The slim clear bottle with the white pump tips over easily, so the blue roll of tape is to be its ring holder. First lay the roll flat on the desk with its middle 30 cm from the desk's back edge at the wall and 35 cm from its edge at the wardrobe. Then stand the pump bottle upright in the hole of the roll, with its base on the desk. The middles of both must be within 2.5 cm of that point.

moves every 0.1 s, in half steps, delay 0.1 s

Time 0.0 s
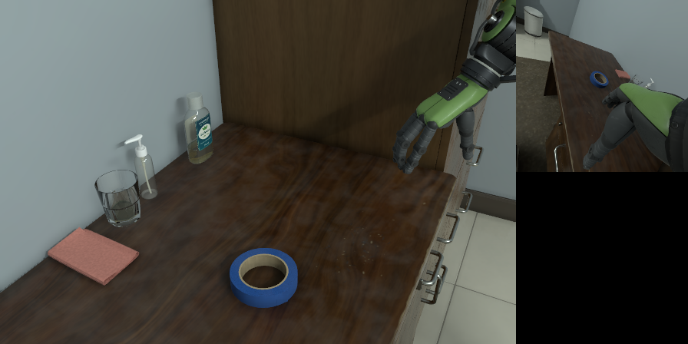C533 R571609425500600500404500474096t515488623i521606624m504606625r487607622e632525485

hold
Rt500499499i500502499
Rt500492497i500509496m500505498r500503499
Rt498485492i500513492m500514492r500510495
Rt499480487i500521486m500517488r500514491
Rt501483487i500518486m500516488r500520485
Rt500490491i500513489m500511490
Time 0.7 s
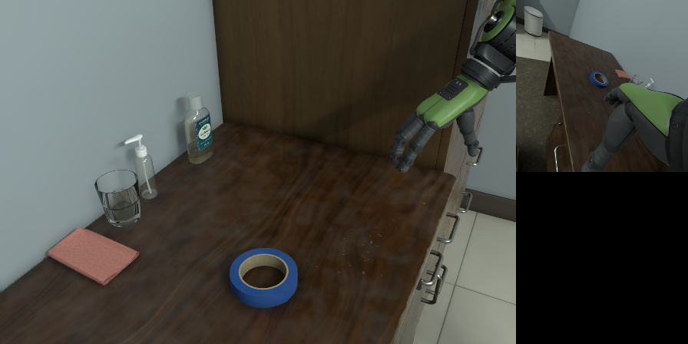C533 R571609425500600500404500474096t514474617i521617618m504618619r487615617e632525485

Rt501495495m500508494r500510491
hold
hold
R494498495497502502500t500500499
R482494488489508505500
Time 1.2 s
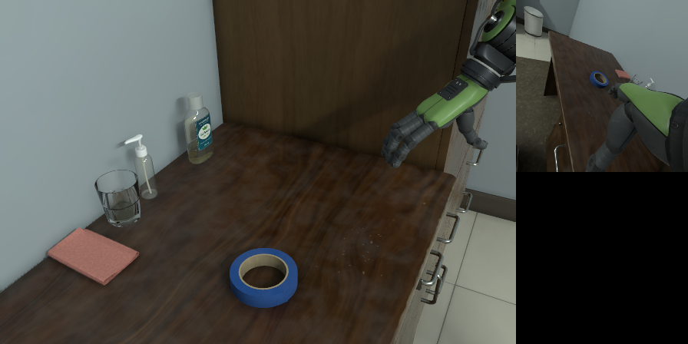C533 R571609425500600500404500474096t515463607i521630607m504630609r487630604e632526485

R469490481483514507500
R460486475478516511500
R451482473475518513500
R446480473473522514500
R444478474473522514500
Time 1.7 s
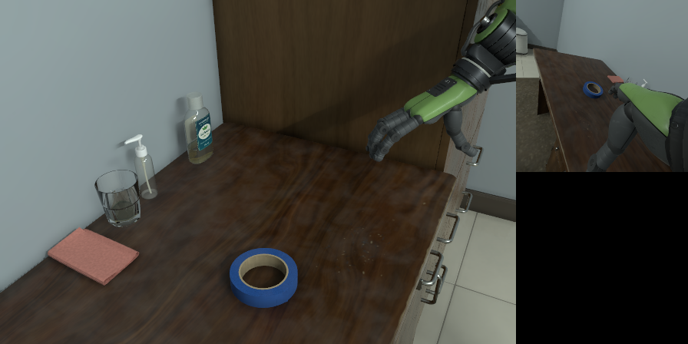C533 R560606418490598481401487489096t515464606i521630607m504630609r487631604e636535481

R442476475472522513500
R441474476472524513500
R438472476472524513500
R435468478475524513500
R433468479475524513500
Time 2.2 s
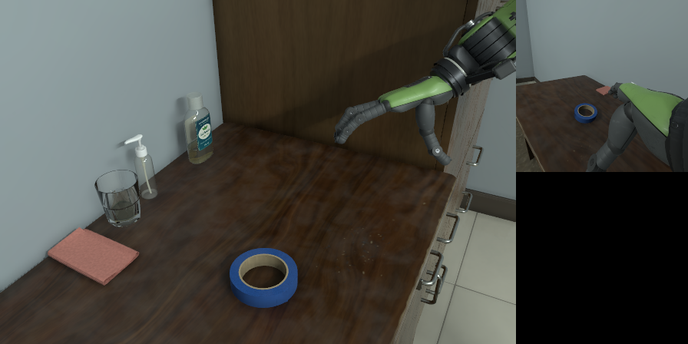C533 R544598411472588461404477516096t515464606i521630607m504630609r487631604e636550472

R430468479475526510500
R428464478474526509500
R424462476474528509500
R421460476475528506500
R418460475475526503500
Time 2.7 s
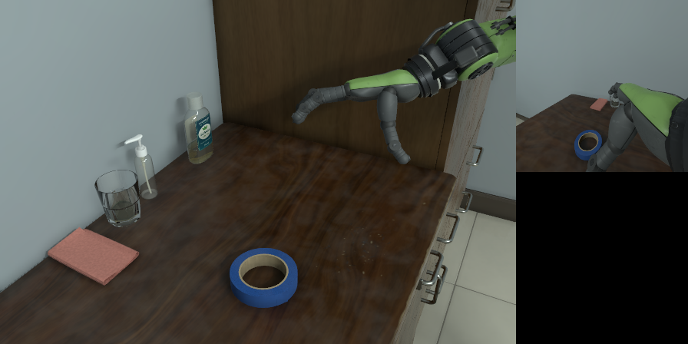C533 R524588405454574450414477545096t515464606i521630607m504630609r487631604e629567454

R418460475477524502500
R425462478478520501500
R436466482482516498500
R450472489486512498500
R464478494490510500500
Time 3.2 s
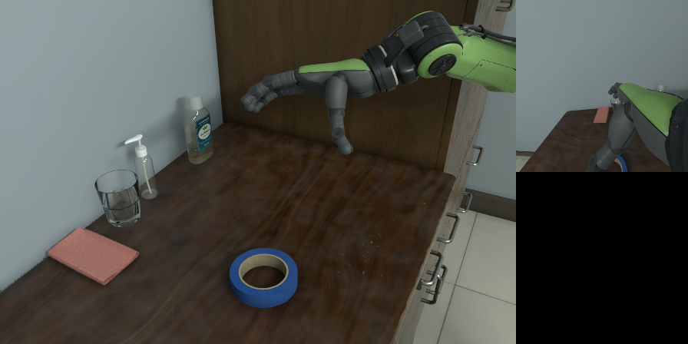C533 R504578398444563446424488564096t515464606i521630607m504630609r487631604e613575437

R479488498494506499500
R493494500
hold
hold
R500500500
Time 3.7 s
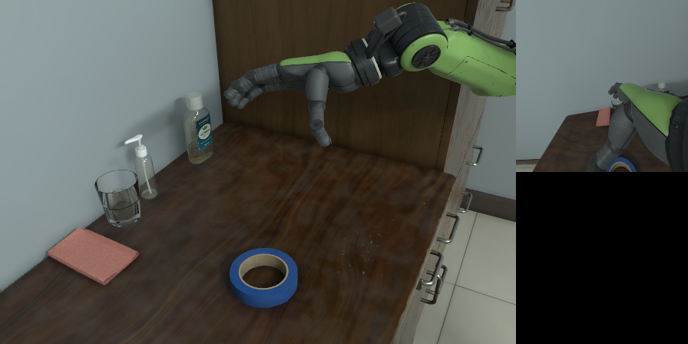C533 R500576397443562446426491567096t515464606i521630607m504630609r487631604e610575435

R500502500
R500510500e500510500
R500522500e500522500
R500532500e500534500
R499540498e500540500
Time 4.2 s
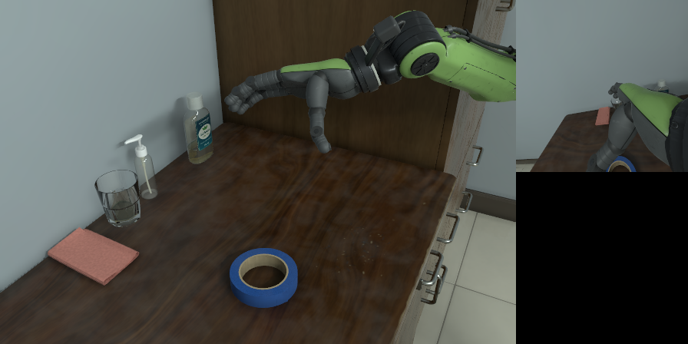C533 R500579397443562446426490567096t515464606i521630607m504630609r487631604e610578435

R499548498e502544499
R500552500e504544499
R502550499e504544499
R502544499e502544499
R502546499e502544499
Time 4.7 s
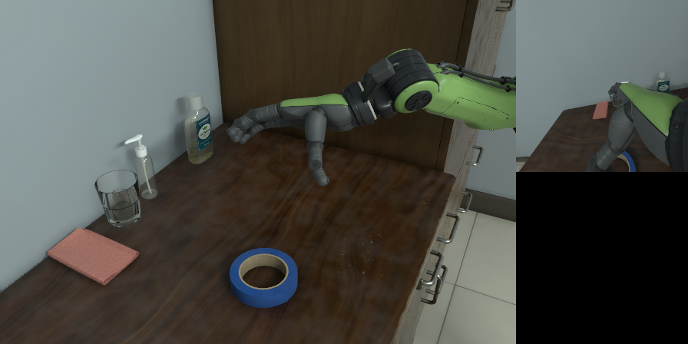C533 R500594397443562446426491567096t515464606i521630607m504630609r487631604e610592434

R500546500e500544500
R500544500e500544500
R499544498e500544500
R499546498e502544499
R502544499e502544499
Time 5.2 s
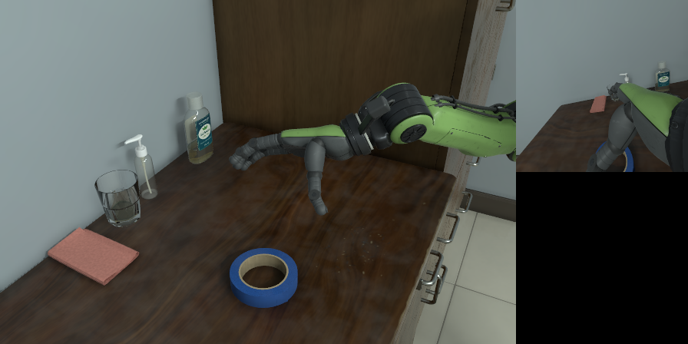C533 R500606397443562446426491567096t515464606i521630607m504630609r487631604e610605434

R502544499e503544500
R500546500e502544499
R500546500e500544500
R500542500e500544500
R502542499e500544500
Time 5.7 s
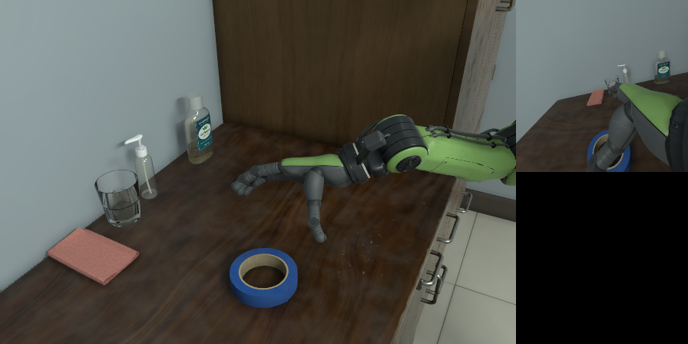C533 R500618398443562446426491567096t515464606i521630607m504630609r487631604e610617435

R500544497e500544500
R499542498e500544500
R500532500e496542501
R500520500e498528501
R500508500e500512500
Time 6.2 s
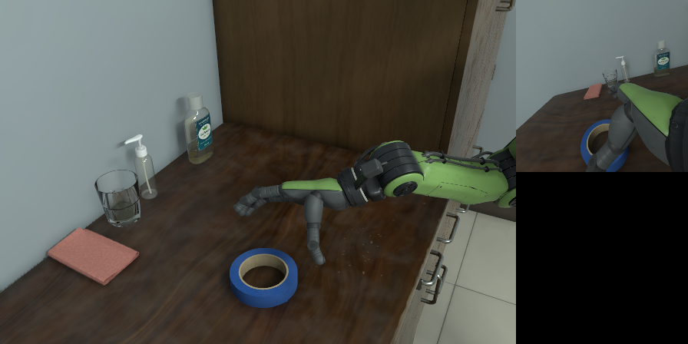C533 R500628397443562446426490567096t515464606i521630607m504630609r487631604e610627435

hold
hold
R500502500
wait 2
R496518495500498500500
R490540490500496500500
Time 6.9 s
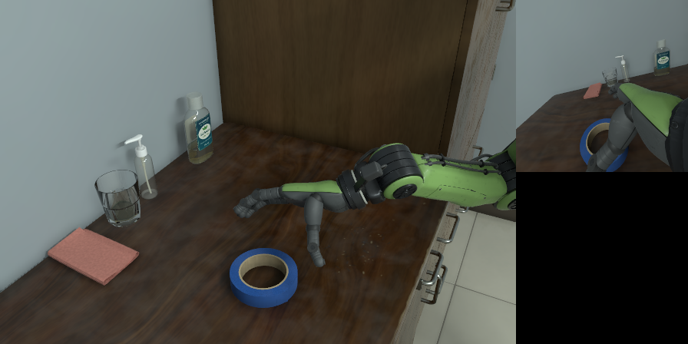C533 R500629397443562446426490567096t515464606i521630607m504630609r487631604e610628434

R487552485498494501500
R487552485498494501500
R492542489500496500500
R493528493
R496516495
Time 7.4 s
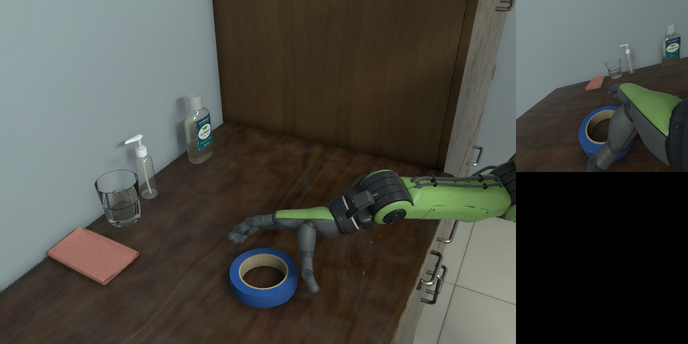C533 R497641394445562443423490564096t515464606i521630607m504630609r487631604e611631428

R499506498500500500500
R500502500
hold
Rt501500501m500497503r499497504
Rt506508510m500495507r499495507
Rt505518514m500489507r499486508
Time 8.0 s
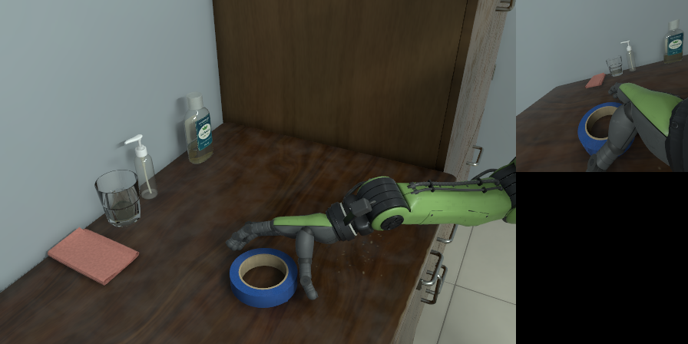C533 R497642393446562443423491563096t515464606i521630607m504630609r487630605e611631428

Rt497521513m499486506r499484508
Rt493525510m499485506r498483507
Rt493532508m499488505r498483505
Rt498528505m500489505r499483504
Rt497529503m500487504r500483503
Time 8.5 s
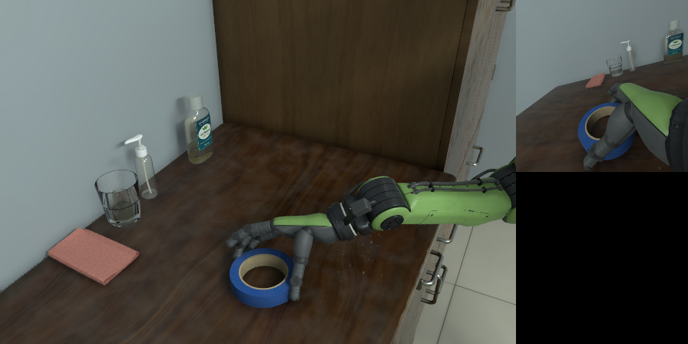C533 R497642393445561443423490563096t514492624i521630607m503615619r484610616e611631428

Rt504527502r500483503
Rt507524502r501483503
Rt508522502
Rt500520502
Rt487521502r502486502
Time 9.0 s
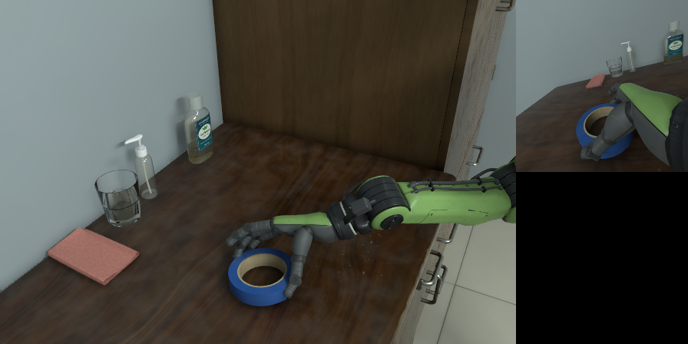C533 R497642394445562443423490563096t524496624i521630607m502613620r483607617e611631428

hold
R502488499
R500466500500502500500
R499452498498502501500
R500456497498504501500
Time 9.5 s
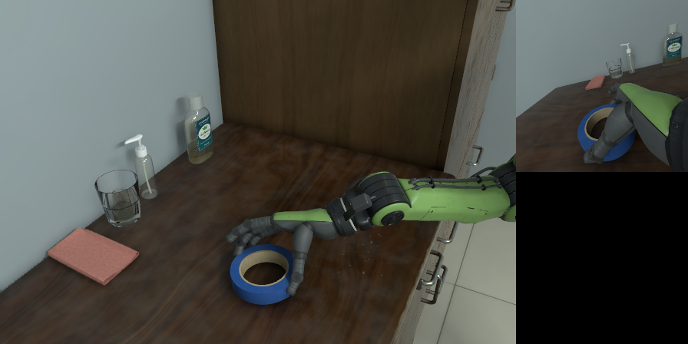C533 R497639394445562444424490564096t516493624i521630607m502612621r483607617e610630429

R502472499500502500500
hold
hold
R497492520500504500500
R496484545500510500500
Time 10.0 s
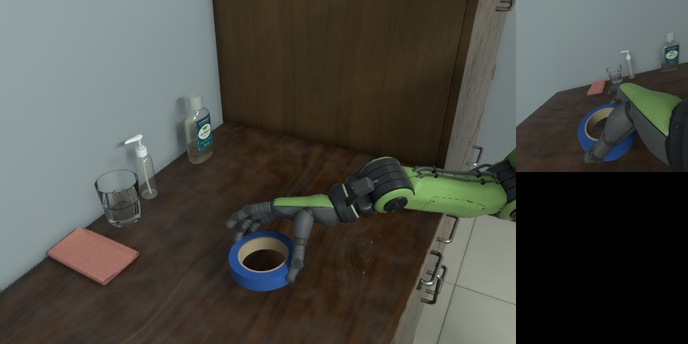C533 R497633394444561444425490565096t515493623i521630607m502612621r483607617e609630429

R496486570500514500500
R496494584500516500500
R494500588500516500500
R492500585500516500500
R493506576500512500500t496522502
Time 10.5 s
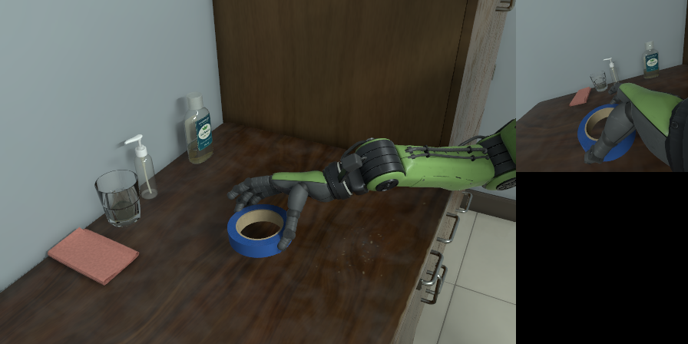C533 R495631415437561452434490575096t512505625i521630607m502606622r484599618e608621449

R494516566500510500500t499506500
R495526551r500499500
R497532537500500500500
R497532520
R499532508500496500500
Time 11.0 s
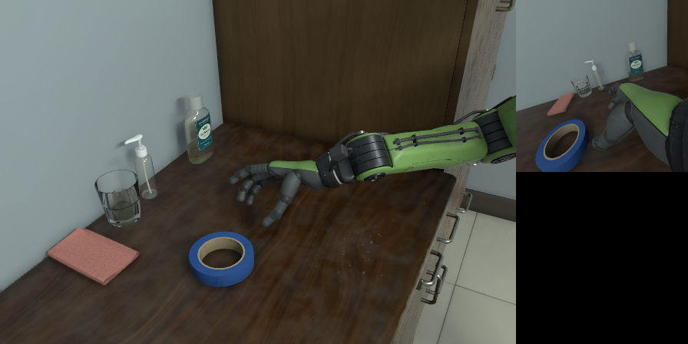C533 R493637429435561455438491578084t510517626i521630607m503602623r485593619e610616455

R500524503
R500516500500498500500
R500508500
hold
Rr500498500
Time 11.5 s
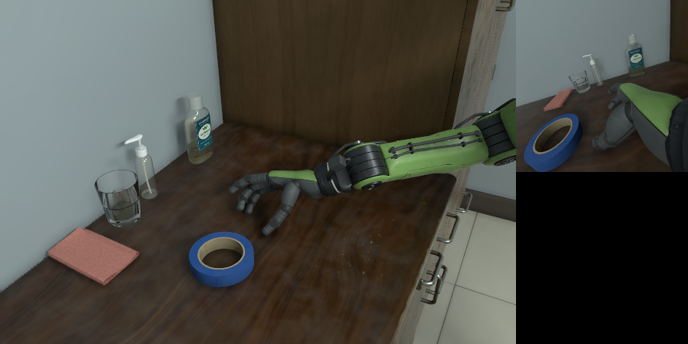C533 R493642430436561454436491576084t510517626i521630607m503602623r485593619e611617455

Rr500496500
R499496498t503489500i500486510m501493503r502501503
R494478492501500502500t505474498i500472518m501501502r502513503
R488460479502498503500t504468495i500487510m501511499r502518500
R480454462504498505500t503471492i500501500m501521492r501525492
R473460445504496505500t502474488i500516489m500521489r501522488
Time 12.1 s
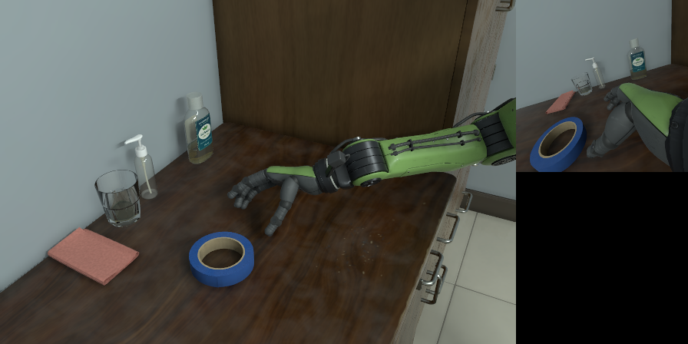C533 R491636427435561454436488576096t515490623i521611621m504606624r487606621e608618452

R468474439504494502500t499478486i500516488m500519487r500520486
R471486442503494500500t497485488i500511490m500512490
R475488452502494499500t499493493m500508494r500507494
R479486461502496499500t501497496i500502498
R485490472502496499500
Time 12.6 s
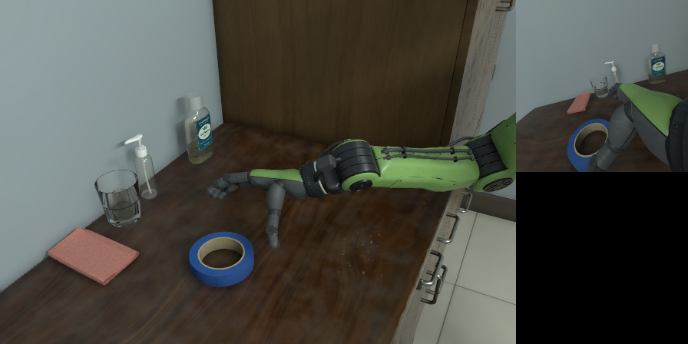C533 R484630412436561453432486572096t514465608i521629607m504630609r488630605e599623438

R490496480
hold
R499500496
hold
hold
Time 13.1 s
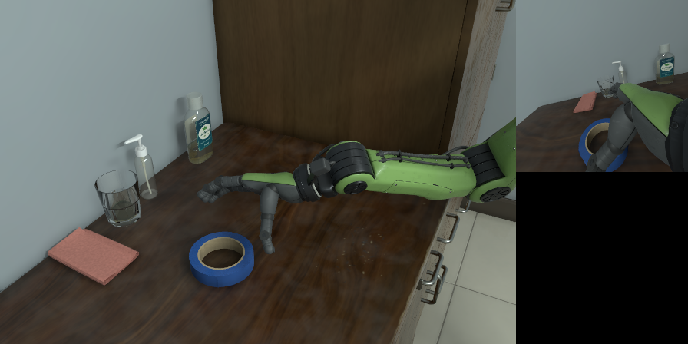C533 R482629408438562452431486571096t515464606i521630607m504630609r488630605e598624435

hold
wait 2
R494522495500498500500
R487546489500494500500
R485554489500494500500
R486548491500496500500
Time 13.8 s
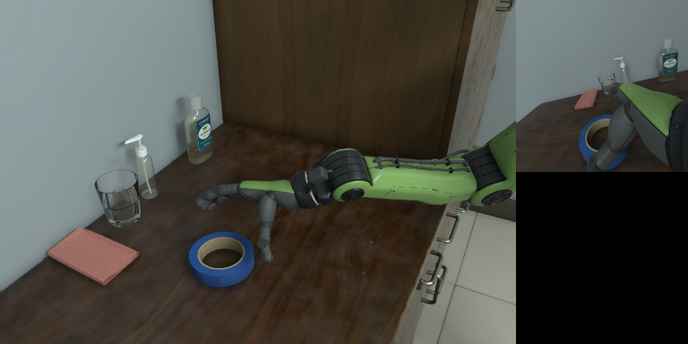C533 R480636407439562451430486569096t515463606i521630607m504630609r488630605e598625432

R490536493500496500500
R494524495
R498512497
R500504500
hold
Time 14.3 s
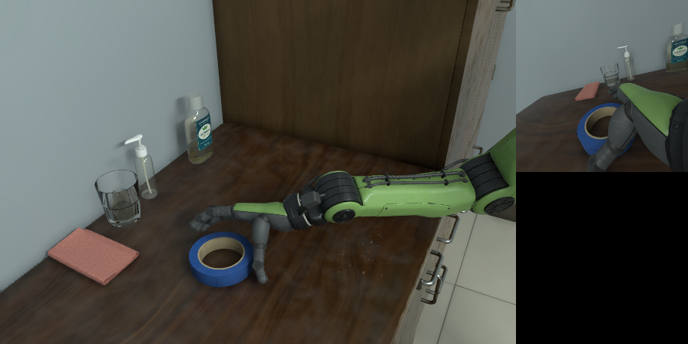C533 R478643405440562449428486568096t515463606i521630607m504630609r488630605e597626429

hold
Rt502502503m500495507r498495507
Rt504512511m500494507
Rt503521515m500487507r498484508
Rt497520513m499484506r498483508
Rt494528510m499485505r498483507
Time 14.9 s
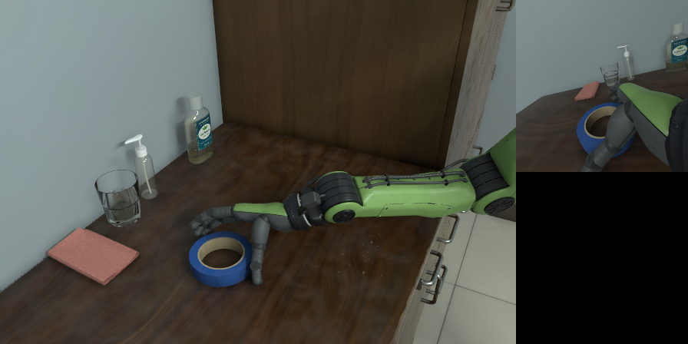C533 R478643405440562449428486568096t518477618i521630607m504621616r486620613e597626429

Rt495533507m499488505r499483505
Rt495542503m499488505r501482504
Rt496547500m500486504
Rt501546499r502482504
Rt503540500
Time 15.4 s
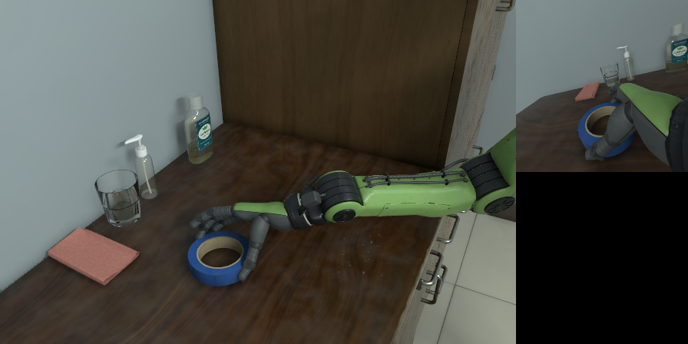C533 R478643405440562449428485568096t515499625i521630607m501617620r483613617e597626429

Rt504538500r502480504
Rt498536499m502483504
R499498498
R500480500
R500460500500502500500
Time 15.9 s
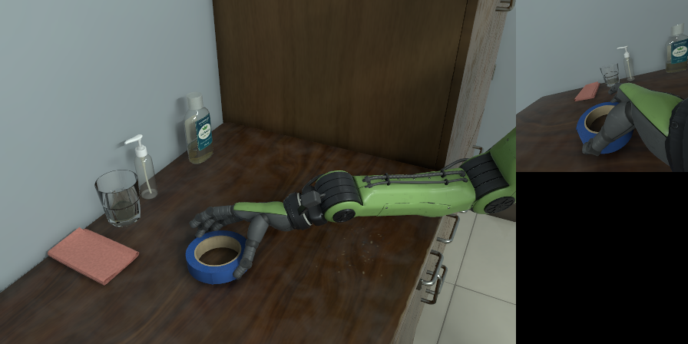C533 R478642406440562450428485568096t522502625i521630607m501618619r482613617e597626429

R500454497500504500500
R500460497
R500476497
hold
hold
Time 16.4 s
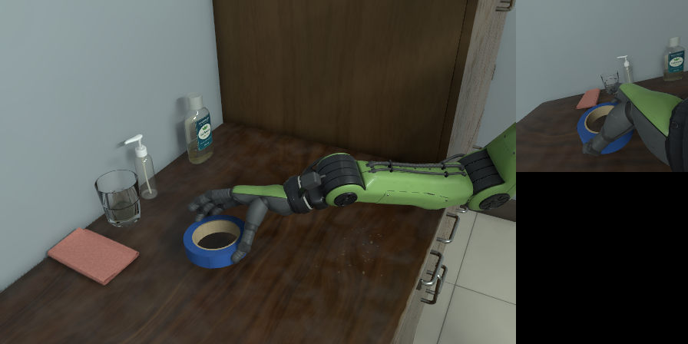C533 R478634405439562451430485569096t522502625i521630607m500618619r482613617e595625430

R511492515498502501500
R525484531498506501500
R537486548500508500500
R544496557500508500500
R545502559500506500500
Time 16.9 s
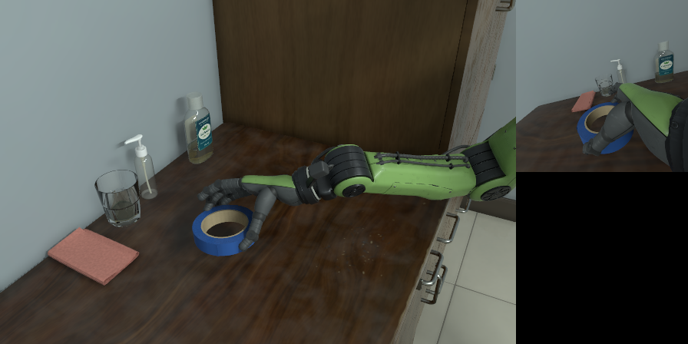C533 R483631412437562453432486572096t522502625i521630607m500618619r482613617e599623438

R543504556500504500500
R536510550
R530520542500498500500
R522530531500496500500
R514534519500494500500
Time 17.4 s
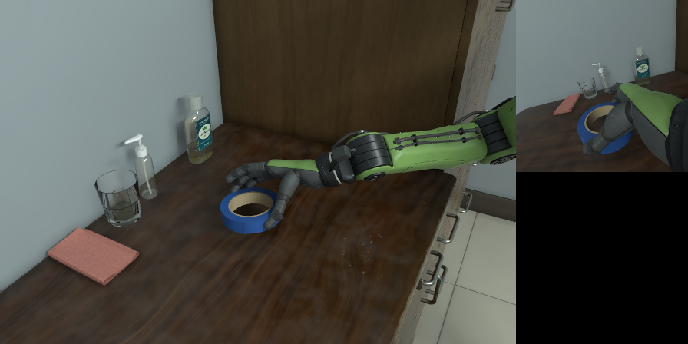C533 R493634426435561455434486574096t522502625i521630607m500618619r482613617e610616456

R506530508
R502526503500496500500
R500520500
R500514500
R500506500
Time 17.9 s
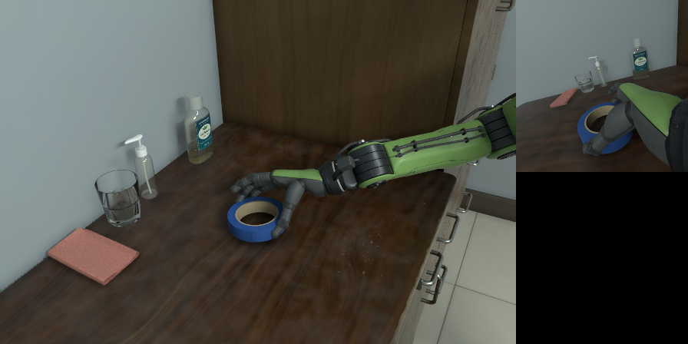C533 R495642429437561452431486571096t522502625i521630607m500618619r482613617e613616457

hold
hold
R502502499500500500500t497518501m502491503r502490503
Rt499500500m500500501r500500501
Rt500498500m500501499r500502499
R502498499t501497499m500502498r500502498
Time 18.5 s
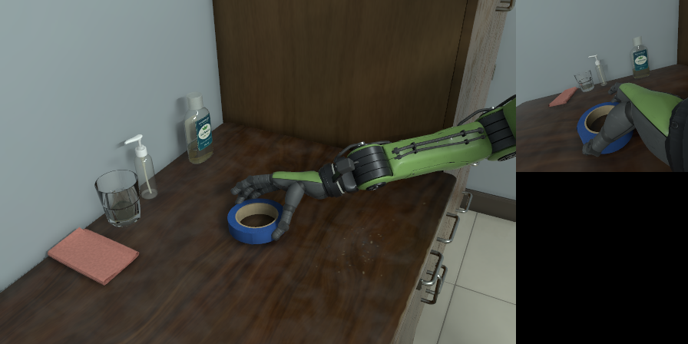C533 R495643429437561452431486571096t521500625i521630607m500620619r482614617e613616457

R500488497500502500500t504496498m500503496r500503497
R499478498500504500500t501488495m501510491r501510493
R496470495502506499500t497477490m502509492r503511493
R491468491504508495500t493476489m503506495r504510494
R486470488506512491500t493480490m502501499r504505496
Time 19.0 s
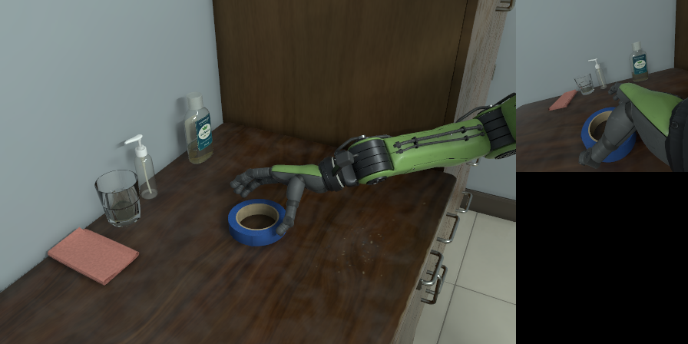C533 R494637428436563455434486574096t521479617i521630607m502629610r484626608e611616457

R485472486506514488500t495489493
R484474484508512487500t499494495i500498502m501499500r502501499
R482476486508508487500t499497497
R483480487507506490500i500498502
R489486491506504491500t500498499
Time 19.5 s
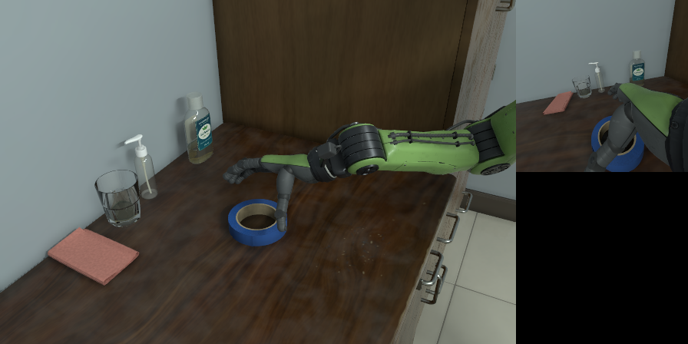C533 R490631425439572465440487579096t515467609i521628609m504628610r487628606e603619449

R495492494
hold
R500500500
hold
R497498502t500503503i500495504m500496504r500496503
R485488511498504504500t500510508i500488510m500488510r500488509
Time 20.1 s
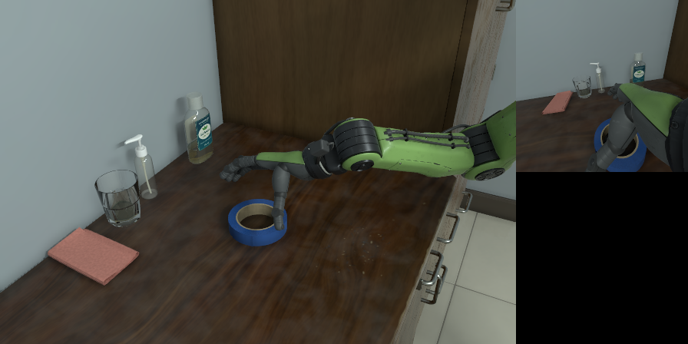C533 R489629424441574467440488579096t515466609i521628609m504628610r487628606e599619446

R472478523496508508500t500513508i500488509r500488509
R461470538494510509500t500510507i500487509m500487509r500489508
R452464549495512511500t500506503i500485508m500487507r500489507
R446460559495514511500i500487506m500487505r500489506
R442458564493516510500t500502501i500486504m500487503r500489504
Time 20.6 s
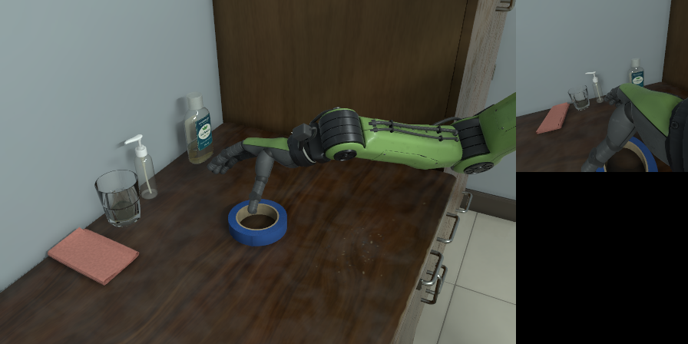C533 R481623432434569469447487584096t515479618i521612621m504612623r488614618e594615447

R442454564493516510500t500504503i500489502m500489501r500489502
R444448563494516509500t500508504i500488500m500488500r500488500
R444446560493516507500t500508504i500489500m500488500r500488500
R446446559492516506500t500513504i500490500m500488500r500488500
R450454558494514505500t500511502i500488500m500488500r500488500
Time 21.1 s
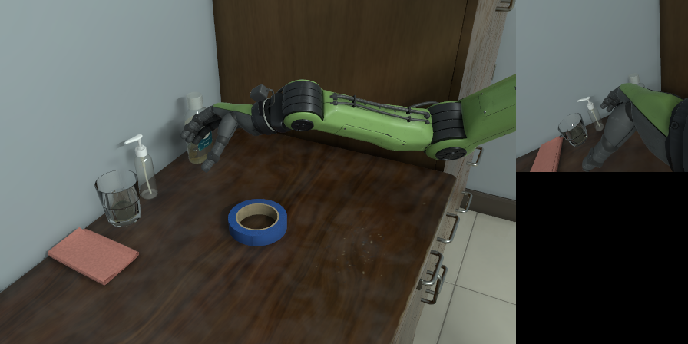C533 R462609450424560476462490592087t515487623i521589625m504591625r488593621e577605445

R455462557495512506500t500509501i500495500m500490500r500488500
R465474555495510506500t500511500i500496500m500495500r500495500
R476486549495508504500t500511500i500497500m500497500r500495500
R485494541497506502500t500511500
R489496530498504504500t500511500
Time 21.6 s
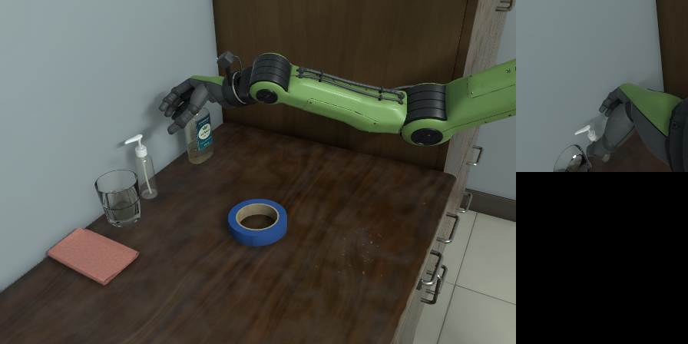C533 R451602463420556480471494596060t515505625i521580626m504580625r488581622e569596443

R496498515t500504500i500496500m500498500
Rt501516499i500490499m500494499
R501500502t500501500i500500499m500499500
R501500502t500502500i500503500m500501500
hold
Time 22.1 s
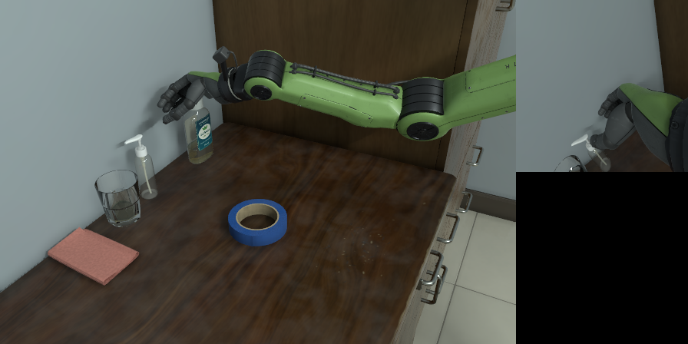C533 R450602466419555480473494596040t516519624i521572625m504575625r488579622e568595444

R502508499e500508500
R502524499i500501500e500524500
R500540500e500538500
R499550498e499544498
R499550498e499544498
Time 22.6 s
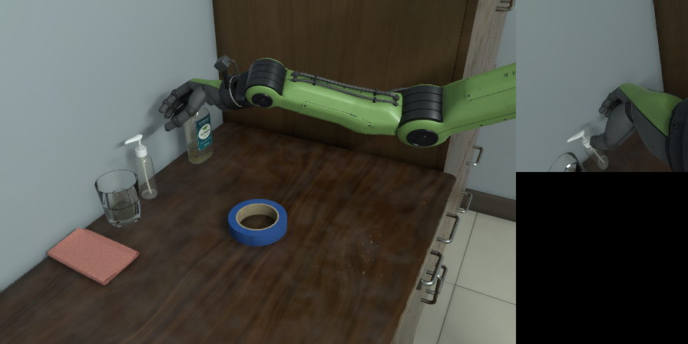C533 R451608467419555480473494596048t515516625i521578625m504578625r488579622e568602444

R499546498e499542498
R500542500e500542500
R500542500e500542500
R500538500e500540500
R500526500e498534501
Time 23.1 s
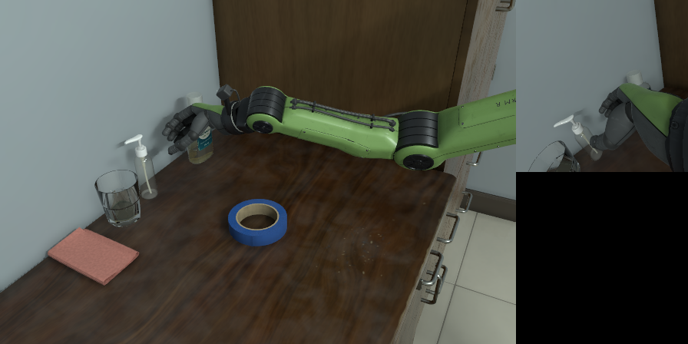C533 R450621466419555480472494596048t515516625i521578625m504578625r488579622e568614444

Re498518501
hold
R502498499
hold
hold
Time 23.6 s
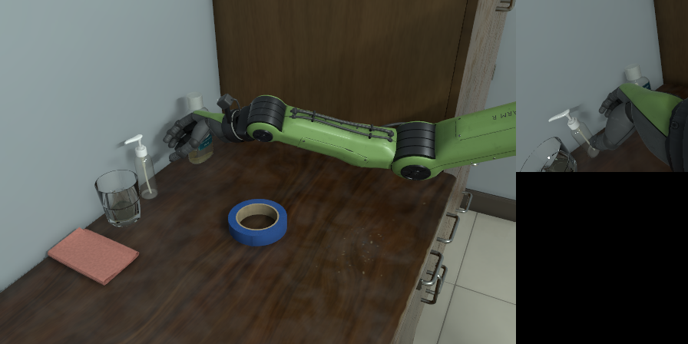C533 R450623466419555480473494596048t515516625i521578625m504578625r488579622e568616444

R486508495500498500500
R473514490502494499500
R462518485502492499500
R461518486500492500500
R463514487500494500500
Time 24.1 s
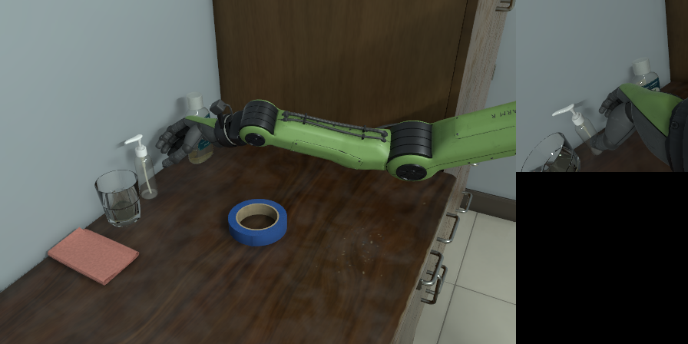C533 R445626464420555477469494595048t515516625i521578625m504578625r488579622e564614440

R469510491500494500500
R474508492500496500500
R481506494500496500500
R486504495
R492502499500498500500
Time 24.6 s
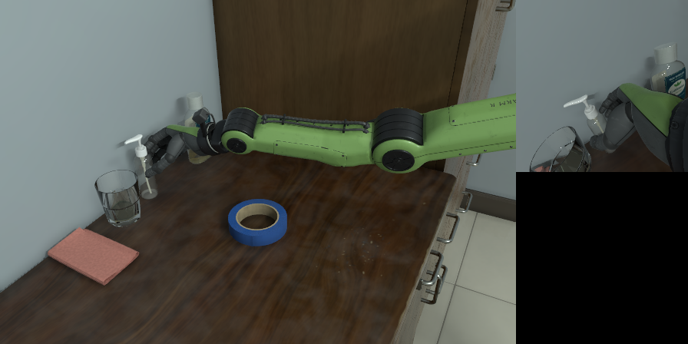C533 R437629461421555473464494593048t515516625i521578625m504578625r488579622e556604433

R494500499
R497500500
hold
hold
hold
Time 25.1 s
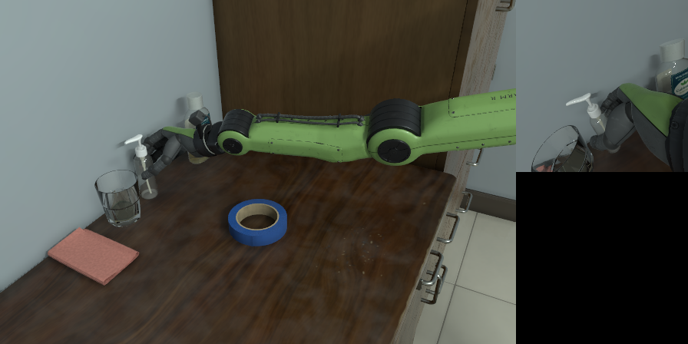C533 R436629461422555472463494593048t515516625i521578625m504578625r488579622e553599431

Rt500509500i500492500m500492500r500492500
Rt500512500i500488500m500488500r500488500
Ri500488500m500489500r500488500
Rt500504499i500498500m500499500r500494500
Rt500509498i500498499m500499499
Rt501515496i500495498m500498498
